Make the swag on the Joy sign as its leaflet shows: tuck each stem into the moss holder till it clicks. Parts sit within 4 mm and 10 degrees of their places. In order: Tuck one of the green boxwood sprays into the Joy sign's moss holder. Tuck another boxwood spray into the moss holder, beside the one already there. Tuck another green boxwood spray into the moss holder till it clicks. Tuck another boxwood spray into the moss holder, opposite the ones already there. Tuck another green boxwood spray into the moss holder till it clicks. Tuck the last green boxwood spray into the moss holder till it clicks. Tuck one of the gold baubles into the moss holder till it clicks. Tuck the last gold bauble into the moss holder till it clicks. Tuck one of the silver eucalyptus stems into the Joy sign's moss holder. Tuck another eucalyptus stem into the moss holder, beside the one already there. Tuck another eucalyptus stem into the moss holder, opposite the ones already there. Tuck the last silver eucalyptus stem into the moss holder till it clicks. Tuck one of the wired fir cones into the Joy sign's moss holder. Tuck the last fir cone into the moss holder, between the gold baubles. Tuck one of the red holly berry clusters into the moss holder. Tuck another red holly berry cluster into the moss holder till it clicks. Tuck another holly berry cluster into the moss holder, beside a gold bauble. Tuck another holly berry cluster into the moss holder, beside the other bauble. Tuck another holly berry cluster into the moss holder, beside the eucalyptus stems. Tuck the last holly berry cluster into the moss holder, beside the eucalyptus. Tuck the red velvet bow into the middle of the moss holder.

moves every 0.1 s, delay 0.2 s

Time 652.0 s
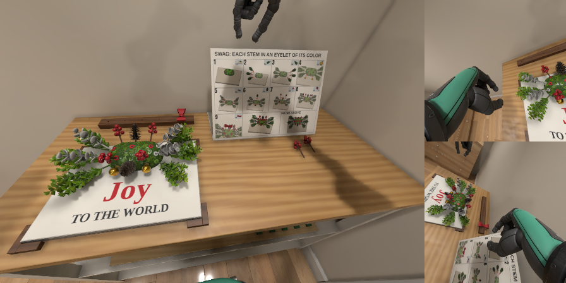C544 R520511349491600501402491517012t515528625i515565626m506544574r490540566l479539559e589506288 L409527292495600507550509414010t515471625i516435626m506457574r490460566l478461560e374521209 E490528

B489513537
B495506518
hold
hold
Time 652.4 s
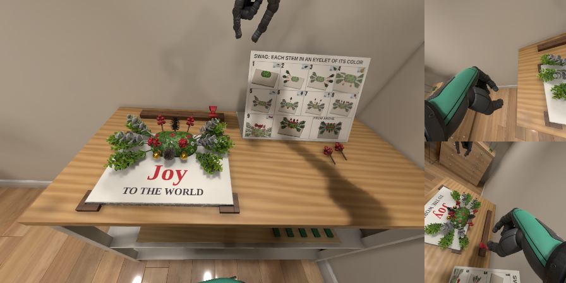C544 R520510349492600502402492517012t515528625i515565626m506544574r490540566l479539559e590506290 L409528292496600508551509414010t515471625i516435626m506457574r490460566l478461560e376521209 E490528

hold
hold
hold
hold
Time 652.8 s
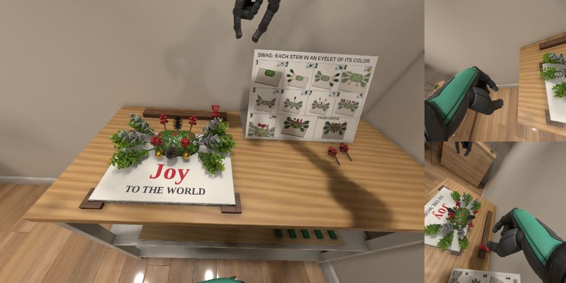C544 R520511349491600501402491517012t515528625i515565626m506544574r490540566l479539559e590506288 L409528292496600508550509414010t515471625i516435626m506457574r490460566l478461560e375521209 E490528

hold
hold
hold
hold
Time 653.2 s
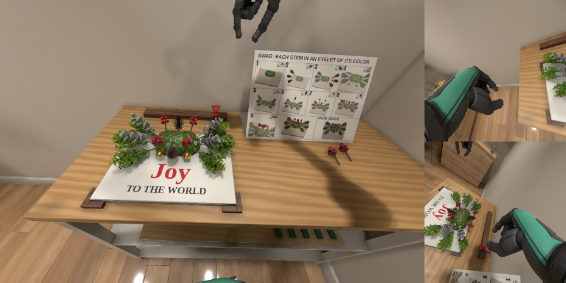C544 R520510349491600501402491517012t515528625i515565626m506544574r490540566l479539559e590506289 L409528292496600508550509414010t515471625i516435626m506457574r490460566l478461560e375521209 E490528

E492502
E471507
E448513
E436516
E446514
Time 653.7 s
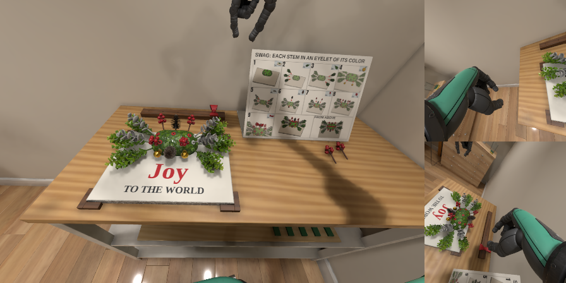C545 R509510351491600501401491509012t515528625i515565626m506544574r490540566l479539559e584506296 L403527284495600507558509419010t515471625i516435626m506457574r490460566l478461560e377520198 E485529

hold
hold
hold
hold
